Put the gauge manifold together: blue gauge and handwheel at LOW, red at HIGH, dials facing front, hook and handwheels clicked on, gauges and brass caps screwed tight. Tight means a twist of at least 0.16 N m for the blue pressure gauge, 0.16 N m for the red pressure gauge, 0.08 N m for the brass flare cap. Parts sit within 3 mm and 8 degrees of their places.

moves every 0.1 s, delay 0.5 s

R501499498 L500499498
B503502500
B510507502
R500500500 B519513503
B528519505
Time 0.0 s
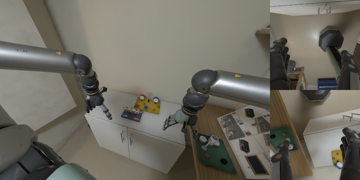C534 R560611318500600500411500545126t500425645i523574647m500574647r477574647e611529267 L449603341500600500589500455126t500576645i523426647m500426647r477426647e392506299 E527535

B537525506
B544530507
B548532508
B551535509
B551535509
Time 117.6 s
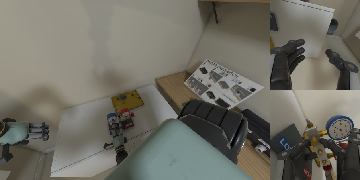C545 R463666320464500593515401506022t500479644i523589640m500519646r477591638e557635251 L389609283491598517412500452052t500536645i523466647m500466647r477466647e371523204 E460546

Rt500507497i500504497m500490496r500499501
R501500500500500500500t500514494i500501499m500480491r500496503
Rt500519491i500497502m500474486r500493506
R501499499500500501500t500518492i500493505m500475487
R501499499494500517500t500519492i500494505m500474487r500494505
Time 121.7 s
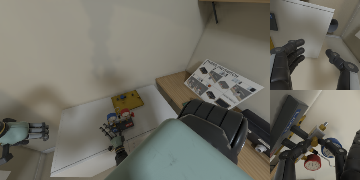C545 R463667320464500593435428475013t500482644i523598633m500513645r477600631e556636251 L389609283491598517412500452052t500536645i523466647m500466647r477466647e371523204 E460546

R502500499480500551500i500498501r500495503
R502500499480500551500e499496485
R502500499480500551500
R502500498480500552500i500497501m500469483r500497502
R502500499480500551500t500521490i500496502r500497502e498496490
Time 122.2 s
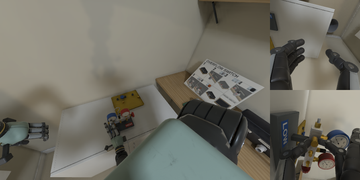C545 R463666320464500593480402492012t500483644i523591639m500513645r477591639e556634246 L389609283491598517412500452052t500536645i523466647m500466647r477466647e371523204 E460546

R502500499480499551500i500495503e500498498
R502500498481499551500i500494503m500470483r500499500e501500500
R502500499482500547500t500516493i500496502m500476488r500501499e499500500
R502500499489500528500t500505498i500501499m500491497r500502499
R502500498497500506500t500499500i500504498m500499500r500501500
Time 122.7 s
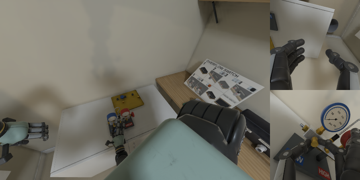C545 R463666320465500594569433526012t500483644i523588640m500513645r477586642e555631237 L389608283491598517412500452052t500536645i523466647m500466647r477466647e371523204 E460546

R502500499508500479500m500501500
R501499499516500459500t500499500
R501499500520500450500m500500499e503508519
R501499500520500449500t500499499m500501499
R501499500520500449500t500498499
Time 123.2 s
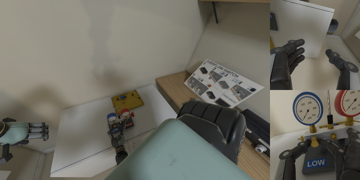C545 R463667320464500593592515535013t500483644i523581644m500513645r477584643e555631236 L389609283491598517412500452052t500536645i523466647m500466647r477466647e371523204 E460546

R501499500520500449500
R501500500519500450500t500499500e499505518
R500499500520500449500i500506496m500502501r500506496
R500499500520500449500t500500501i500509494r500510493e498502507
R501500500520501449500t500498501i500517488r500518486e498501501
